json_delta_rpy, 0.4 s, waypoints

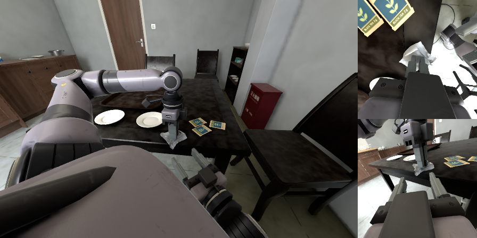R 282 254 770, 14 99 0, 99 -14 0, 63. L 321 366 774, 0 -1 -100, -78 -62 0, 11. Camera 113 70 1080, 52 66 -55, 79 -62 0

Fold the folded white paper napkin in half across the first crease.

{"right": {"position": {"x": 0.1, "y": 0.2, "z": -0.1}}, "left": {"position": {"x": 8.7, "y": 7.8, "z": -1.9}, "rotation": {"roll": 0.0, "pitch": 0.1, "yaw": 0.0}}}
